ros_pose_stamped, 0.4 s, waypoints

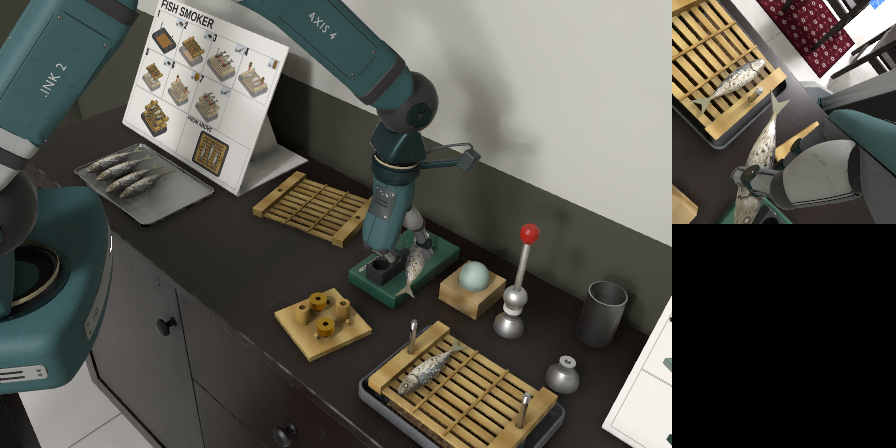R 553 102 993, 37 38 -85, -66 -54 -53, 0, tips 50 34 122, 20 48 121, 5 40 64. Base. Camera 343 -625 1597, 12 79 -60, 99 -15 1
pose: {position: {x: 0.5527, y: 0.1022, z: 0.9927}, orientation: {x: -0.872, y: 0.404, z: -0.092, w: 0.261}}
gripper: {position: 0.0000}
thumb: {thumb_x: 0.0499, thumb_y: 0.0336, thumb_z: 0.1217}
index: {index_x: 0.0201, index_y: 0.0483, index_z: 0.1212}
middle: {middle_x: 0.0051, middle_y: 0.0403, middle_z: 0.0643}
base: {forward: 0.0000, left: 0.0000, turn_left: 0.000}

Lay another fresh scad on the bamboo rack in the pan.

pose: {position: {x: 0.5991, y: -0.0243, z: 0.9842}, orientation: {x: -0.761, y: 0.599, z: -0.138, w: 0.208}}
gripper: {position: 0.0006}
thumb: {thumb_x: 0.0446, thumb_y: 0.0382, thumb_z: 0.1221}
index: {index_x: 0.0210, index_y: 0.0455, index_z: 0.1192}
middle: {middle_x: 0.0051, middle_y: 0.0402, middle_z: 0.0643}
